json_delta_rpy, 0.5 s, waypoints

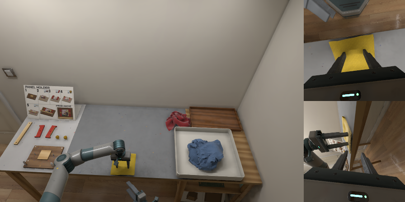R 449 -64 13, 71 65 -28, -37 0 -93, 54. L 593 -2 16, 0 0 -100, -1 100 0, 70. Base. Camera -75 -227 1349, 71 3 -70, 5 -100 2

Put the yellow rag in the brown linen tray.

{"right": {"position": {"x": 0.1, "y": 0.0, "z": -0.1}}, "left": {"position": {"x": -36.5, "y": -0.6, "z": -2.0}, "rotation": {"roll": 0.1, "pitch": 0.3, "yaw": -0.1}}, "base": {"forward": -0.5, "left": 0.0, "turn_left": 0.0}}
